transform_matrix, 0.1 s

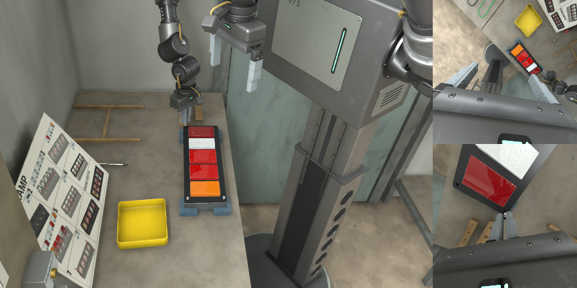R 159 -440 88, 0 0 -100, 98 21 0, 8. L 314 -40 541, 0 0 -100, 0 -100 0, 110. Base. Camera 795 490 967, -49 -57 -66, -79 61 6
right matrix: -0.205 0.979 0.003 0.159 0.979 0.205 0.002 -0.440 0.002 0.003 -1.000 0.088; gripper: 0.008
left matrix: 1.000 0.000 0.000 0.314 0.000 -1.000 0.001 -0.040 0.000 -0.001 -1.000 0.541; gripper: 0.110
base: 0.000 0.000 0.000

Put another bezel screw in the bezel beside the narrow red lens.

right matrix: -0.205 0.979 0.003 0.158 0.979 0.205 0.003 -0.439 0.002 0.003 -1.000 0.087; gripper: 0.000
left matrix: 1.000 0.001 0.000 0.314 0.001 -1.000 0.001 -0.039 0.000 -0.001 -1.000 0.541
